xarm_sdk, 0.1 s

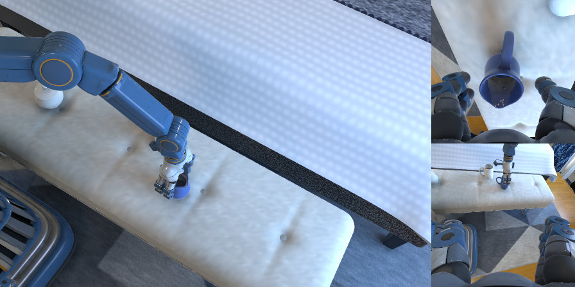R 410 -34 792, 23 76 -61, 97 -19 12, 115, tips 0 -72 116, 15 70 117, -15 70 117. L 550 433 534, 6 -2 -100, 5 100 -2, 94, tips 0 59 116, 15 -57 118, -15 -58 118. Camera 848 -15 1667, -20 46 -87, 86 51 7
right.set_servo_cartesian([409.7, -34.0, 792.4, 168.7, -51.8, 87.6])
right.set_gripper_position(850)
right.move_thumb(0.0, -71.6, 115.8)
right.move_index(15.3, 70.4, 117.4)
right.move_middle(-15.3, 70.4, 117.4)
left.set_servo_cartesian([549.7, 432.8, 533.8, -179.0, 3.6, 176.9])
left.set_gripper_position(699)
left.move_thumb(0.0, 59.2, 116.3)
left.move_index(15.5, -57.2, 117.9)
left.move_middle(-14.7, -58.1, 117.7)

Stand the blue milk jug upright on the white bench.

right.set_servo_cartesian([409.6, -34.0, 792.5, 168.6, -51.8, 87.7])
left.set_servo_cartesian([546.7, 432.6, 567.4, -179.0, 3.6, 176.9])
left.set_gripper_position(707)
left.move_thumb(0.0, 60.1, 116.4)
left.move_index(15.6, -57.6, 117.8)
left.move_middle(-14.7, -58.4, 116.9)
